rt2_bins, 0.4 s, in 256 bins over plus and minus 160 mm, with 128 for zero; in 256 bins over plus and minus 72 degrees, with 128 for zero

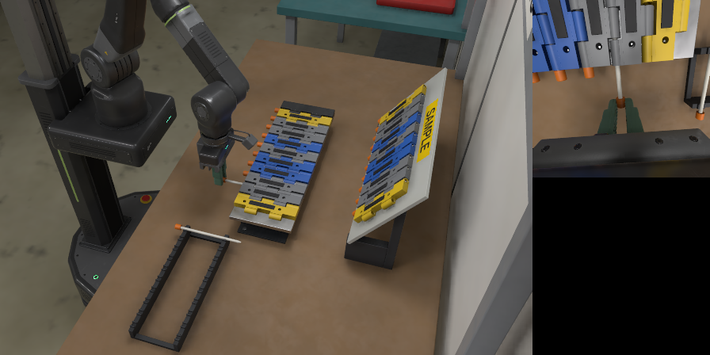R 457 -222 73, 0 0 -100, 0 -100 0, 12. Base. Camera 862 -1085 1009, -22 67 -70, 95 30 -1

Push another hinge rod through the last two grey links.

0 161 128 128 128 128 128 255 128 128 128
